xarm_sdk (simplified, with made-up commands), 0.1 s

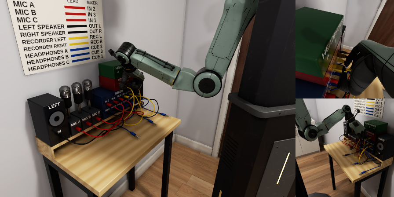R 469 316 195, 30 31 -90, 55 -83 -10, 11, tips 22 34 130, 24 76 130, 8 53 88, -13 48 78. Base. Camera -465 469 539, 88 -25 -39, -27 -96 2
arm.set_servo_cartesian([468.8, 316.2, 195.0, -173.7, -24.8, 30.6])
arm.set_gripper_position(84)
arm.move_thumb(22.2, 34.0, 129.9)
arm.move_index(24.1, 76.1, 129.7)
arm.move_middle(7.6, 52.8, 87.9)
arm.move_ring(-13.5, 48.5, 78.0)
base.move(0.0, 0.0, 0.0)

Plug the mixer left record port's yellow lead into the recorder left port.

arm.set_servo_cartesian([462.5, 309.5, 199.9, -173.5, -24.7, 30.5])
arm.set_gripper_position(91)
arm.move_thumb(21.9, 34.4, 128.7)
arm.move_index(23.1, 80.1, 130.7)
arm.move_middle(7.6, 52.8, 89.9)
arm.move_ring(-13.5, 48.5, 80.0)
base.move(-0.4, 0.0, 0.0)
